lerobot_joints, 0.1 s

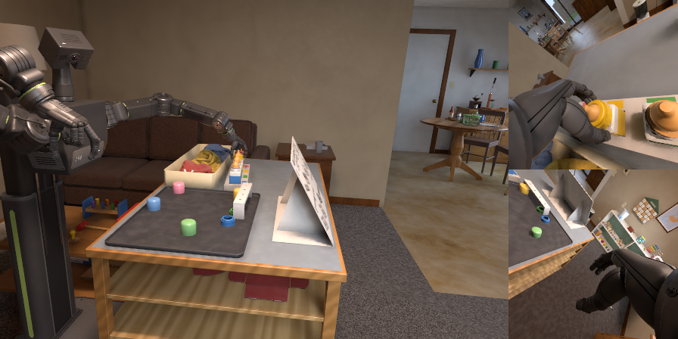R joints 30 127 -24 101 138 -60 -26, 384 -472 333, 0 0 -100, 96 29 0, 56, tips 13 5 105, 20 74 105, 5 74 105, -9 34 55, -18 33 50. L joints 108 65 -121 78 68 -57 65, 588 507 107, 0 -2 -100, -75 -66 2, 58, tips 13 -4 105, 20 -74 105, 5 -74 105, -8 -35 52, -18 -34 48. Torso joints 668. Base. Camera 839 -1154 521, -10 96 -27, 99 11 4
{"right_j1.pos": 29.9, "right_j2.pos": 126.6, "right_j3.pos": -24.3, "right_j4.pos": 101.3, "right_j5.pos": 137.7, "right_j6.pos": -59.6, "right_j7.pos": -25.6, "right_grip.pos": 70, "right_thumb_x.pos": 12.9, "right_thumb_y.pos": 4.8, "right_thumb_z.pos": 104.7, "right_index_x.pos": 20.3, "right_index_y.pos": 73.5, "right_index_z.pos": 105.4, "right_middle_x.pos": 5.1, "right_middle_y.pos": 73.8, "right_middle_z.pos": 105.2, "right_ring_x.pos": -8.6, "right_ring_y.pos": 33.6, "right_ring_z.pos": 55.1, "right_little_x.pos": -17.9, "right_little_y.pos": 32.8, "right_little_z.pos": 49.8, "left_j1.pos": 107.8, "left_j2.pos": 64.8, "left_j3.pos": -120.9, "left_j4.pos": 78.0, "left_j5.pos": 68.0, "left_j6.pos": -57.1, "left_j7.pos": 65.1, "left_grip.pos": 71, "left_thumb_x.pos": 12.6, "left_thumb_y.pos": -4.0, "left_thumb_z.pos": 104.7, "left_index_x.pos": 20.3, "left_index_y.pos": -74.1, "left_index_z.pos": 105.3, "left_middle_x.pos": 5.3, "left_middle_y.pos": -74.2, "left_middle_z.pos": 105.0, "left_ring_x.pos": -8.1, "left_ring_y.pos": -34.6, "left_ring_z.pos": 51.8, "left_little_x.pos": -18.4, "left_little_y.pos": -33.7, "left_little_z.pos": 47.8, "t1.pos": 668.5, "forward.pos": 0.0, "left.pos": 0.0, "turn_left.pos": 0.0}

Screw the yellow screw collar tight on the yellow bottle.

{"right_j1.pos": 30.0, "right_j2.pos": 126.6, "right_j3.pos": -24.3, "right_j4.pos": 101.3, "right_j5.pos": 137.7, "right_j6.pos": -59.6, "right_j7.pos": -25.6, "right_grip.pos": 70, "right_thumb_x.pos": 13.0, "right_thumb_y.pos": 4.8, "right_thumb_z.pos": 104.7, "right_index_x.pos": 20.3, "right_index_y.pos": 73.5, "right_index_z.pos": 105.3, "right_middle_x.pos": 5.1, "right_middle_y.pos": 73.7, "right_middle_z.pos": 105.2, "right_ring_x.pos": -8.7, "right_ring_y.pos": 33.8, "right_ring_z.pos": 55.2, "right_little_x.pos": -17.5, "right_little_y.pos": 33.0, "right_little_z.pos": 49.7, "left_j1.pos": 105.9, "left_j2.pos": 54.5, "left_j3.pos": -122.2, "left_j4.pos": 70.2, "left_j5.pos": 67.5, "left_j6.pos": -75.9, "left_j7.pos": 95.7, "left_grip.pos": 71, "left_thumb_x.pos": 12.6, "left_thumb_y.pos": -3.8, "left_thumb_z.pos": 104.7, "left_index_x.pos": 20.3, "left_index_y.pos": -74.2, "left_index_z.pos": 105.3, "left_middle_x.pos": 5.3, "left_middle_y.pos": -74.6, "left_middle_z.pos": 105.0, "left_ring_x.pos": -8.1, "left_ring_y.pos": -34.6, "left_ring_z.pos": 53.6, "left_little_x.pos": -18.1, "left_little_y.pos": -33.7, "left_little_z.pos": 48.2, "t1.pos": 668.5, "forward.pos": 0.0, "left.pos": -0.1, "turn_left.pos": 0.0}
